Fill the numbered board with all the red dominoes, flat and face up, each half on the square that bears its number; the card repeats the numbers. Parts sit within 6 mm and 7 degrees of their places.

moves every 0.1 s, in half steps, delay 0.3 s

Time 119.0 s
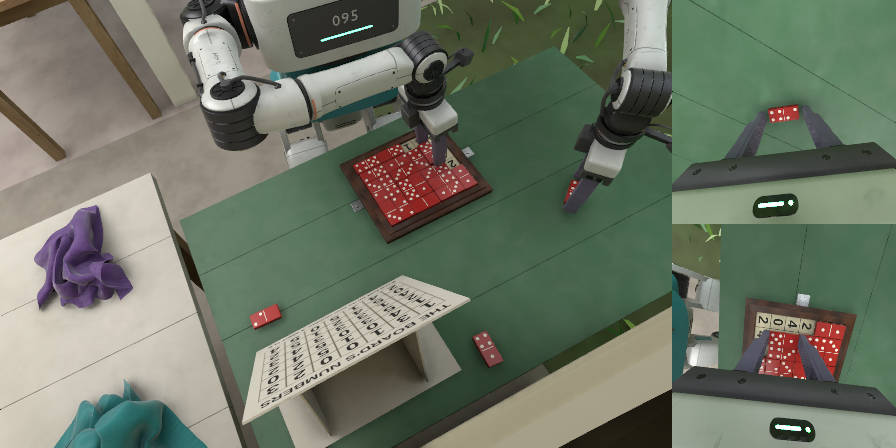C561 R526689393512599506544500410054e448616362 L593694366500600500454500411063e611625439

R500498500 L500498500500500500490
R500492500 L500488500500500500490
R498482500 L500474500
R495470495500498500500 L493458502500496500500e498478501
R487462486500492500508 L482446508500492500500
R466462465498482501500 L454444519500478500500
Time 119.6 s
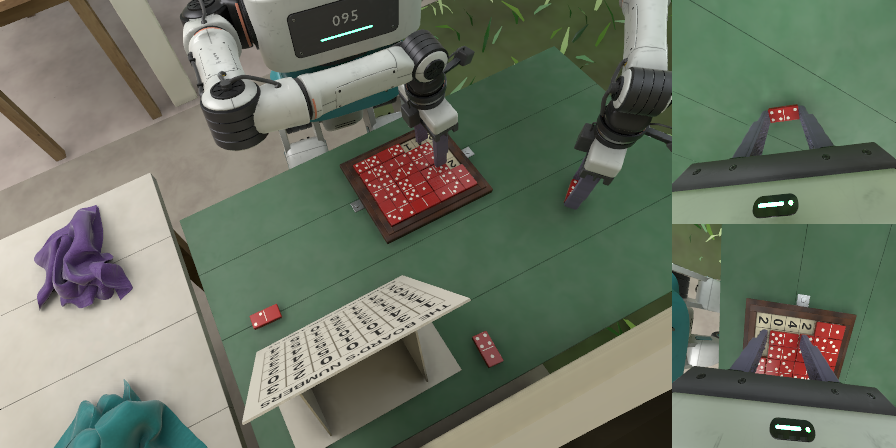C561 R526689393512599506544500410061e448616362 L593693366500600500454500411054e611625439

R444466443498472501500 L423452534502464500500
R424478423499460504500 L394470543502452500500
R411490412499452504500 L378488550502446500500
R406498406497452503500 L370506556502442500500e488480481
R406500406495452505500e417510495 L368514556501440502500e483478469
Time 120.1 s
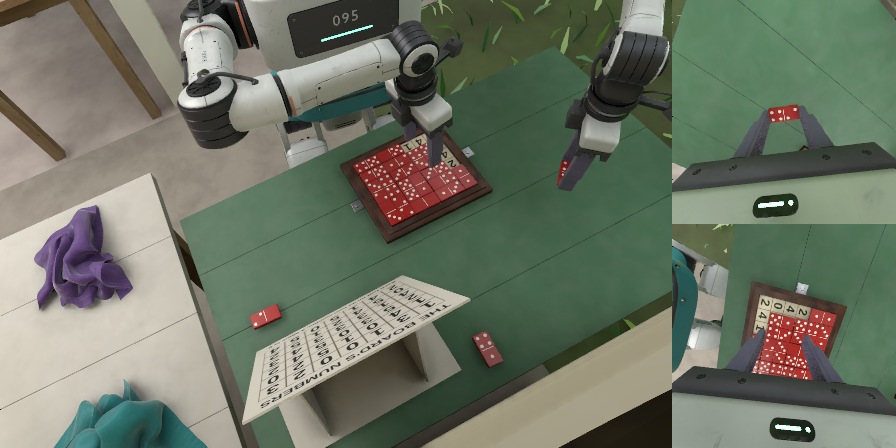C561 R519679386511599507555499416069e440613360 L583679370500600499469500405054e611619440

R407500404495450505500e423508501 L373520553501442502500e476478457
R407500404495450505500 L384522549501446502500
R407502404495450503500 L412520538501460502500
R407500404495450503500 L442514525500474502500
R407502404493450502500 L470510513500486502500
